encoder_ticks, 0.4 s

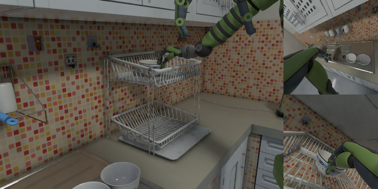R joints 34 -4 -22 120 -6 -31 -7, 410 -787 390, 41 -51 -76, 46 -60 65, 2, tips 15 36 146, 22 53 145, 4 52 144. L joints -59 15 -1 91 -43 74 65, 433 -86 558, 0 0 -100, -100 0 0, 118, tips 15 27 141, 23 -110 144, 6 -110 144. Torso joints 532. Camera 628 355 548, -9 -96 -25, -99 10 -1
2440,2003,1801,3416,1976,1699,1964,2,15,36,146,22,53,145,4,52,144,1374,2222,2042,3080,1558,2886,2782,118,15,27,141,23,-110,144,6,-110,144,532

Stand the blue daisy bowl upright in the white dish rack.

2440,2004,1801,3418,1976,1696,1964,17,15,25,146,22,60,144,5,60,143,1374,2222,2042,3080,1558,2886,2782,118,15,27,141,23,-110,144,6,-110,144,532
